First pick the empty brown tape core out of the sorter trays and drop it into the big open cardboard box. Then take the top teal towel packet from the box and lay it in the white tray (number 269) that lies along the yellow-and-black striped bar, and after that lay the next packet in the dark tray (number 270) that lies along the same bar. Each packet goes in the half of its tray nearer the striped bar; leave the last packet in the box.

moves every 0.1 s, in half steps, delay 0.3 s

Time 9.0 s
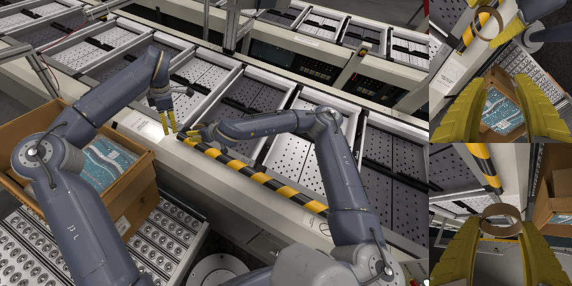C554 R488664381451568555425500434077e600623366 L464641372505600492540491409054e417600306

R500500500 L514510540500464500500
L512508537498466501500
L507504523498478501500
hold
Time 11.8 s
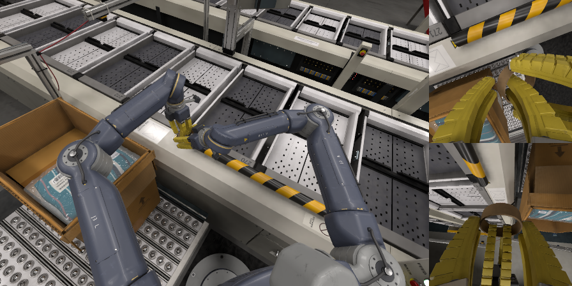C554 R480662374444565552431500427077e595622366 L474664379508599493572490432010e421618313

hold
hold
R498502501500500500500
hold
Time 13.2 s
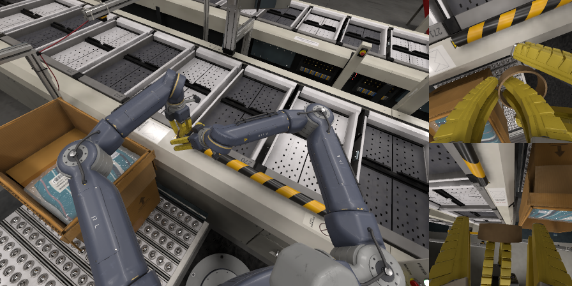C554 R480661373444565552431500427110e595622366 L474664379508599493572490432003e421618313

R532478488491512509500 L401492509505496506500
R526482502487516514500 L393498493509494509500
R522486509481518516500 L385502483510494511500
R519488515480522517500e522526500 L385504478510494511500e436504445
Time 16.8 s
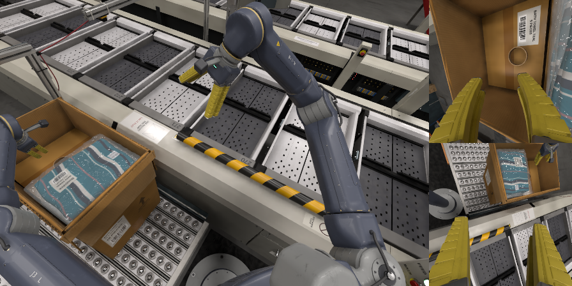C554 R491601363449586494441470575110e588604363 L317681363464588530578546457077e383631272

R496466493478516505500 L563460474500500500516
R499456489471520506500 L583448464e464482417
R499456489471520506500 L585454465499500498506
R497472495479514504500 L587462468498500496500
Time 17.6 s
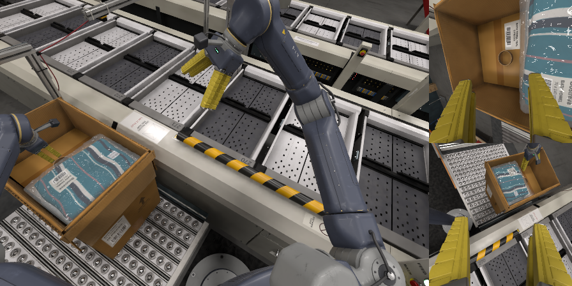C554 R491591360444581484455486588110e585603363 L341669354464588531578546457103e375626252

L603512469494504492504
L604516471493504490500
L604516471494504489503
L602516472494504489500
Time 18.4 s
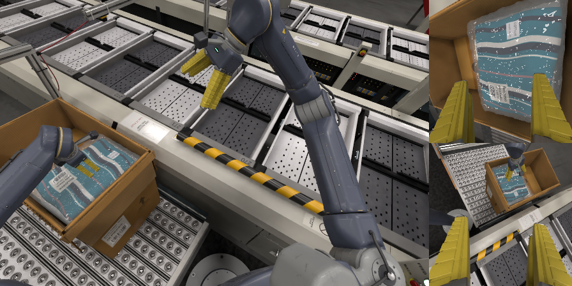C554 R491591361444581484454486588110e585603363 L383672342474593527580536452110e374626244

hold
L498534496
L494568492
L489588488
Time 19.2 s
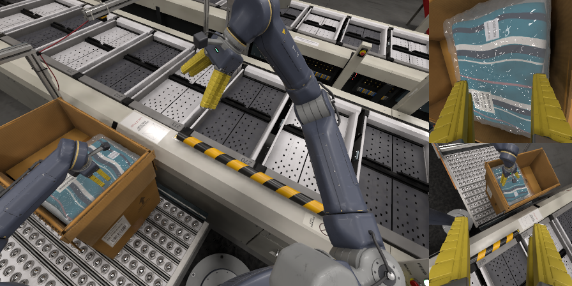C554 R491591361444581484454486588110e585603363 L385686339476594525580534451110e373631243

L487538505
L473518514
L459508521
R500500500 L449504528
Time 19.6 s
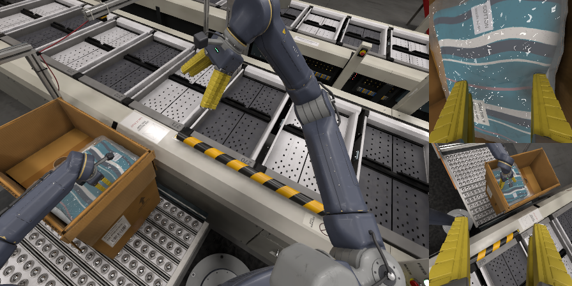C554 R491591361444581484454486588110e585603363 L383701339476594525580534451110e373638242

L444502531
L446502530
L453500527
L469492518
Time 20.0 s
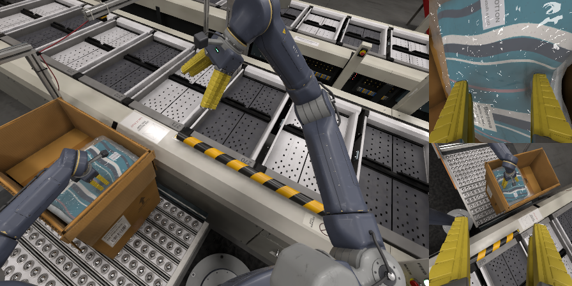C554 R491591361444581484454486588110e585603363 L374702344477594525580533451110e374638245

L484480508
L498452496
L506426481
L512426449
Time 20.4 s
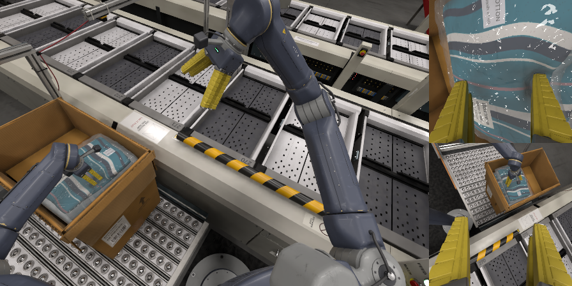C554 R491591361444581484454486588110e585603363 L368700348477594525581533451110e374638247

L515442420
L513464403
L513478399
L511496395
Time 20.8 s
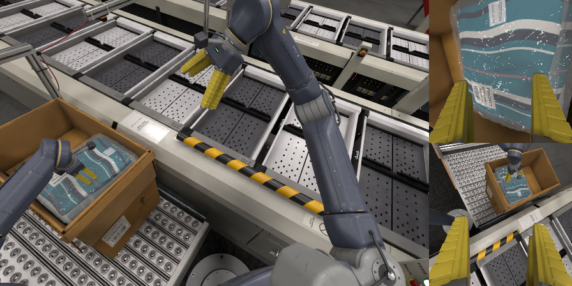C554 R491591361444581484454486588110e585603363 L370687338476594526580534451110e372632238

L509506401
L504508435
L502504474
hold
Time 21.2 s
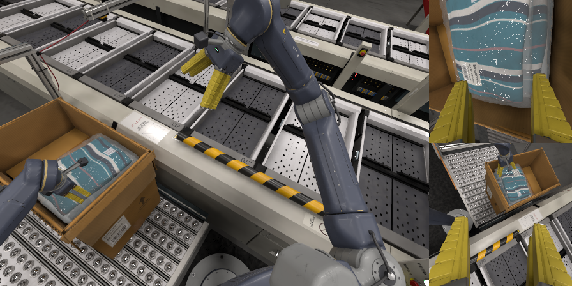C554 R491591360444581484454486588110e585603363 L372685318475593526580535451110e371631218

hold
L495542498
L490584498
L491598496
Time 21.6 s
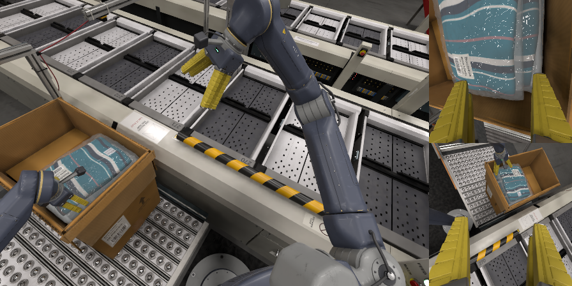C554 R491591360444581484454486588110e585603363 L373685314476594526580534451110e371631215

L495582496
L495564496
L493550499500500500460e500504504
L491532500500500500460
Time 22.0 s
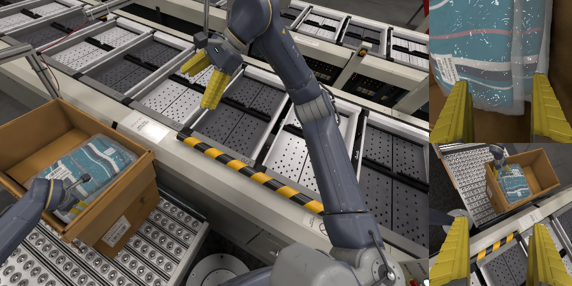C554 R491591361444581484454486588110e585603363 L371700314476594525580534451110e371634215

L490520503500500500460
L492516502
L492512502
L492510502500500500460
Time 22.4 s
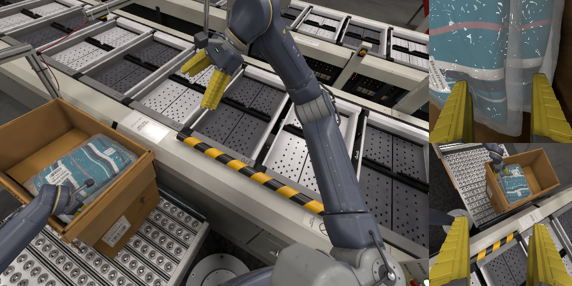C554 R491591361444581484454486588110e585603363 L370709314475594525580534451110e371636216

L490508503500500500460
L490508503499500498490
L492508502499498498490
L494508501500498500490
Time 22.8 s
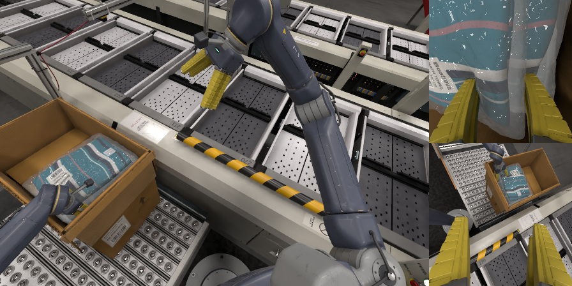C554 R491591360444581484454486588110e585603363 L368710315475593526580535451074e371636216

L494508501500500500490
L494508501498500501490
L496506500497500499490
L496504500499500498490
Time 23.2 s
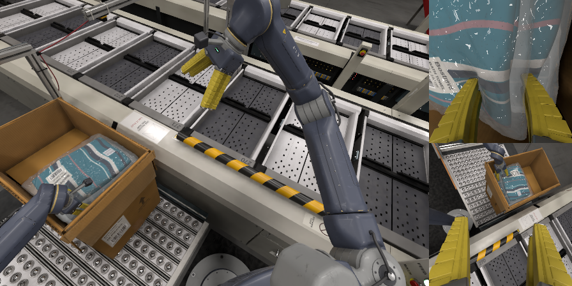C554 R491591360444581484454486588110e585603363 L367710316476593526580535451076e371636217

L496502500500500500490
L497498499500500500490
L500496500
L498494501497500499490
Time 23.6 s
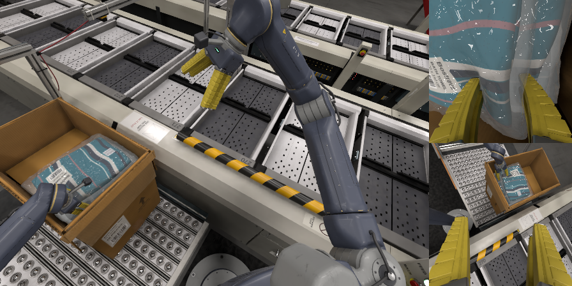C554 R491591360444581484454486588110e585603363 L367709316476593526580535451071e371636217

L498492501497500499490
L498488501500500500490
L500486500500500500490
L500480500499500498490
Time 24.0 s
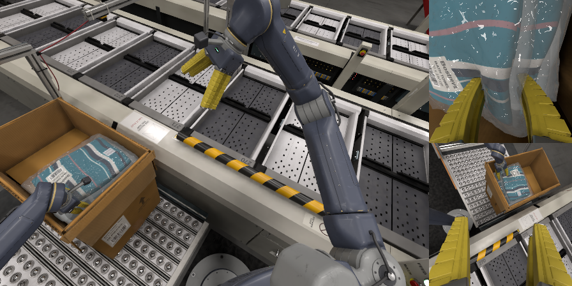C554 R491591361444581484454486588110e585603363 L367707316476594525580534451057e371636217

L501472502499500498490
L504456503499500498490
L505440504500500500490
L506420511502500499490
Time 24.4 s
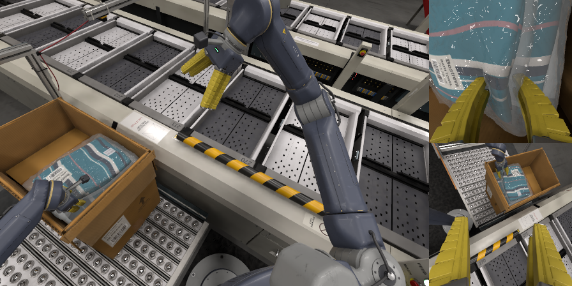C554 R491591361444581484454486588110e585603363 L367703316476593526580534451044e371635216

L507404514503500496490
L511396517503502496490
L511394517504502498490
L512392519505502497490
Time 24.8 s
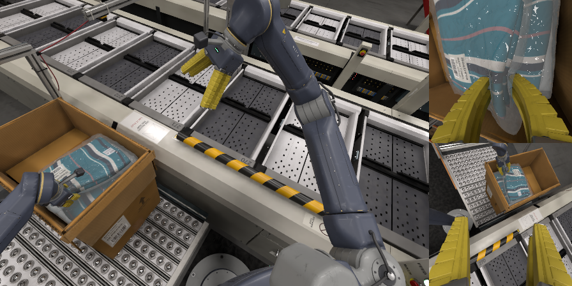C554 R491591361444581484454486588110e585603363 L368687318477593527580534451030e371632217

L513394520504502495490e499468525
L517394525502502495490
L518394527503500496491
L522394529504500495492
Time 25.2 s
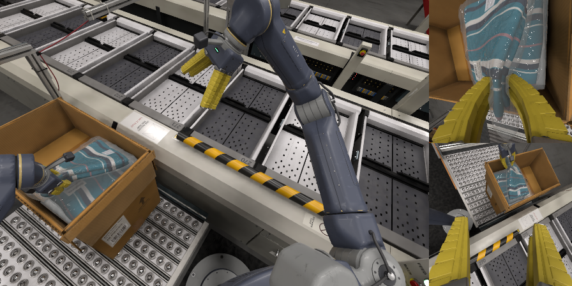C554 R491591361444581484454486588110e585603363 L370666322479593530580534451018e371627220

L524392533503502494493
L527394535503502494494
L529394539503502494500
L529394539503502494500
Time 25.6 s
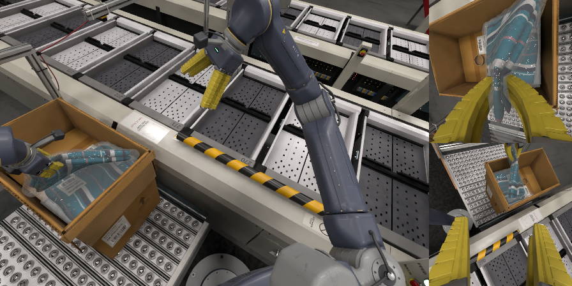C554 R491591361444581484454486588110e585603363 L374646327482593532581533451010e372621226

L531394538503502494500
L541404535503502494500
L551416530505504493500
L565432525507508492500
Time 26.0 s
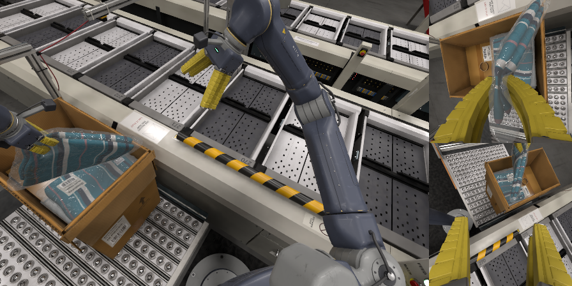C554 R491591361444581484454486588110e585603363 L381622336488593535582529450008e375609241

L577446519511510490500
L594462512511512490500
L606474508512514489500
L614482506512516489500
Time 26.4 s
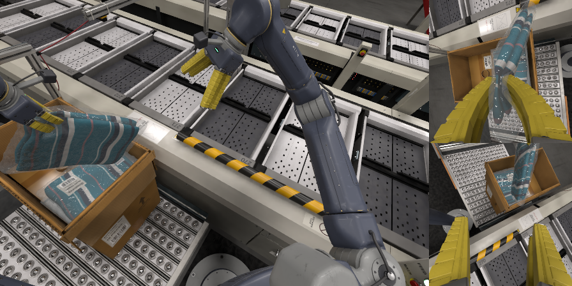C554 R491591361444581484454486588110e585603363 L394608341495592539581526447008e379601249

L615486504513518486500
L616486503513518486500
R497500499 L615486504513518486500
R484494495 L617486505513518486500
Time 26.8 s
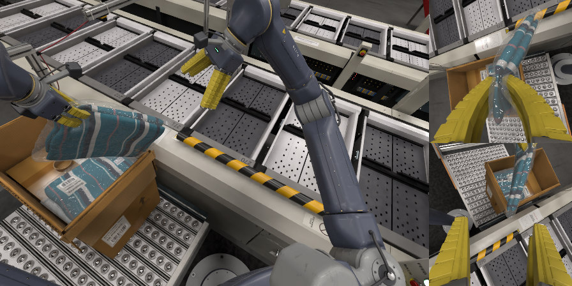C554 R491591361444581484454486588110e585603363 L416604343506589546577526441008e380602254

R471490492 L608486505511516486500
R476492492 L568492501508510489500
L527496500
hold
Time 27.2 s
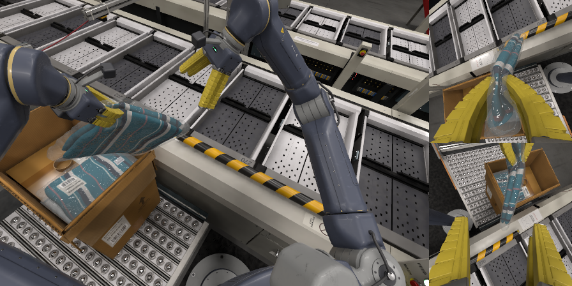C554 R488590360444581484454486588110e582602362 L440601344518584551572525435006e383604263

R500500500 L498498501501502497500
hold
L497498499
L499498498502500499500
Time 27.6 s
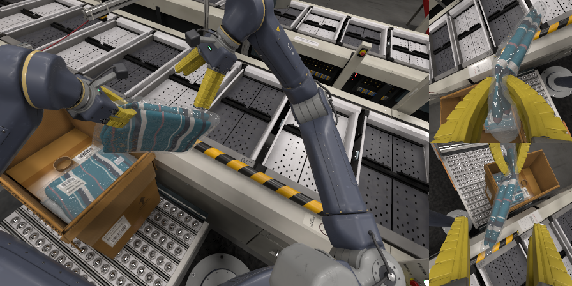C554 R487590359444581484454486588110e581601362 L443601344521583552571524433007e383605264

hold
L500498500
R494506497
R469528484
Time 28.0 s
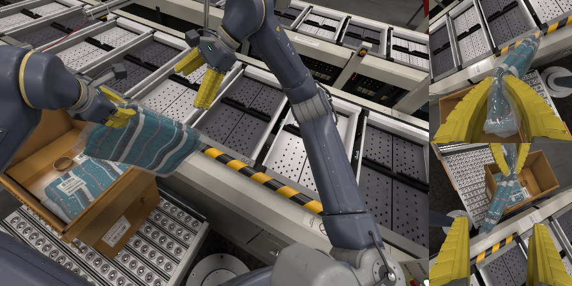C554 R486590359444581484454486588110e581601362 L443601344522582552571524433007e383605264

R445550472
R433560467e447548503
R437562470e448550500
R442564474e454552499
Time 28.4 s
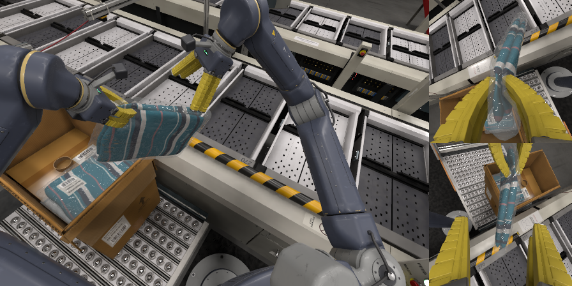C554 R483593357444581484454486588110e580603362 L443601344522582552571524433007e383605264

R445566481e461550498
R450566485e465550498
R456562485500500500460
R464552487500500500460 L500498500502500499495
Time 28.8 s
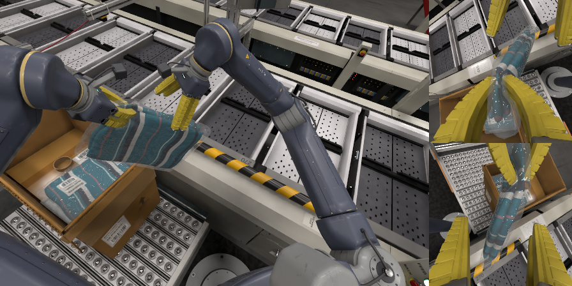C554 R468608351444581484454486588110e567615362 L443601344522582552571524433007e383605264

R474538489500500500460
R486520494500500500460
R496506497500500500460
R502500499501500502460
